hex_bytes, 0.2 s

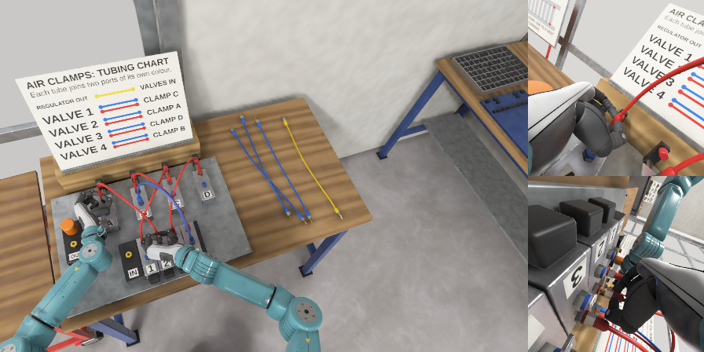R -197 1036 384, -32 40 86, -95 -7 -32, 2, tips 17 34 106, 19 57 107, 6 45 63. L -379 1038 503, 29 30 91, 95 0 -31, 2, tips 17 -34 106, 19 -57 108, 6 -46 62. Base. Camera 1125, 11 86 50, 99 -12 0

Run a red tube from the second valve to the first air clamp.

81E7EF81A800800800FFF80782E7E68087E67EC8008008007D97FB808800800800FFF8017EB7F28058157EF800800800800800800
